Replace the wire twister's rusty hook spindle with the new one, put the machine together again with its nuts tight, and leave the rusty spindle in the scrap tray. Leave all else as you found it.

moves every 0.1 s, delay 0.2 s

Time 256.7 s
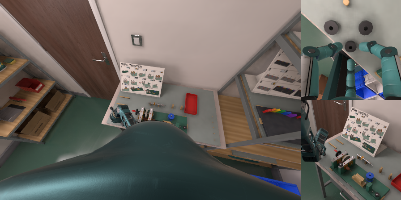C560 R435715321500600500599500514039t500472652i524514652m476514652e488646270

R511477500499516500500
R514480500499516499500
R516482500500516499500
R518484498500516500500
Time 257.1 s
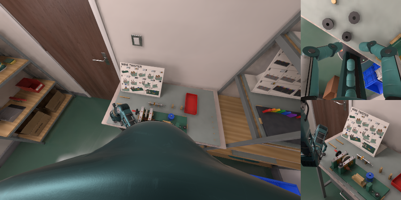C560 R439704321500600500600500490039t500472652i524514652m476514652e492648264

R520484497500516500500
R523485498500516499500
R524487499500516499500
R524489498500516499500
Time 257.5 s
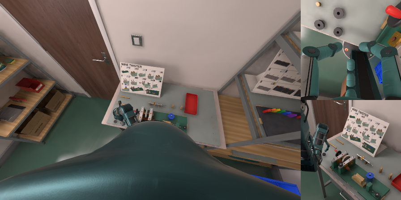C560 R447697320499600500594500466039t500472652i524514652m476514652e496649259

R524491497500516499500
R525493497500516500500
R525495498500516500500
R526498498500516499500
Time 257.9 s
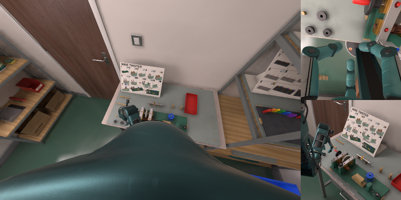C560 R458692319500600500583500445039t500472652i524514652m476514652e500649253

R527499497500516499500
R528500497500516499500
R529500497500516499500
R529499497500516499500
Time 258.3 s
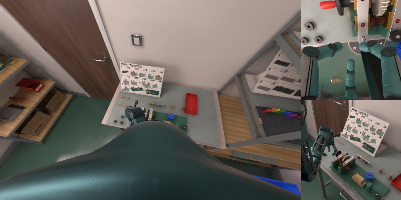C560 R469691319500600499567500426039t500472652i524514652m476514652e503649246

R529499498501516500500
R528501498501516500500
R529503497500516499500
R528504498500516499500
